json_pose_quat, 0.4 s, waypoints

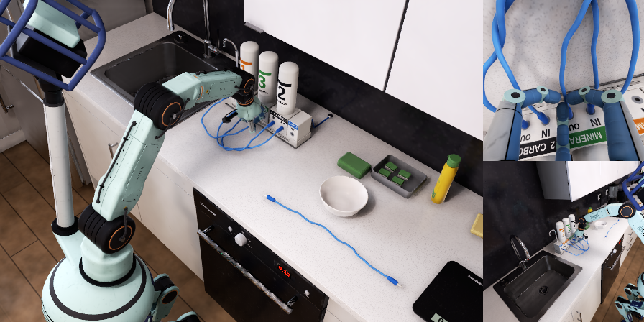R 592 157 961, 31 11 -94, 52 81 27, 9, tips 0 -14 132, 11 7 131, -10 5 131. Base. Camera -201 -886 2080, 41 58 -71, 81 -58 0
{"arm": {"position": [0.592, 0.157, 0.961], "rotation": [0.135, 0.288, 0.943, 0.102], "gripper": 0.009, "thumb": [0.000, -0.014, 0.132], "index": [0.011, 0.007, 0.131], "middle": [-0.010, 0.005, 0.131]}, "base": [0.000, 0.000, 0.000]}

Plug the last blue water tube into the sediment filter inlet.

{"arm": {"position": [0.577, 0.155, 0.982], "rotation": [0.134, 0.279, 0.945, 0.104], "gripper": 0.023, "thumb": [0.000, -0.020, 0.132], "index": [0.016, 0.010, 0.132], "middle": [-0.016, 0.009, 0.133]}}
